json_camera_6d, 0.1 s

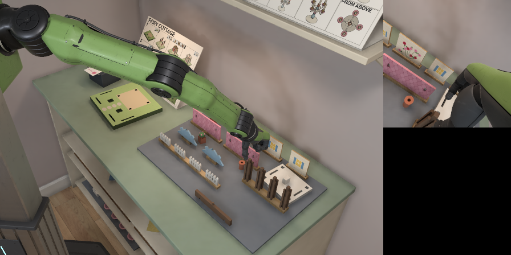R 205 85 1277, -1 77 64, 75 -42 52, 27, tips 15 18 125, 15 75 125, 6 43 74, -10 40 66. Base. Camera 1859, 1 -77 -64
{"arm": {"position": [0.205, 0.085, 1.277], "rotation": [-0.666, -0.486, 0.566, 0.746, -0.420, 0.517], "gripper": 0.027, "thumb": [0.015, 0.018, 0.125], "index": [0.015, 0.075, 0.125], "middle": [0.006, 0.043, 0.074], "ring": [-0.010, 0.040, 0.066]}, "base": [0.000, 0.000, 0.000]}

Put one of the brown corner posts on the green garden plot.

{"arm": {"position": [0.204, 0.098, 1.287], "rotation": [-0.666, -0.486, 0.566, 0.746, -0.419, 0.518], "gripper": 0.027, "thumb": [0.015, 0.018, 0.125], "index": [0.015, 0.075, 0.125], "middle": [0.006, 0.044, 0.074], "ring": [-0.010, 0.040, 0.065]}, "base": [0.000, 0.000, 0.000]}
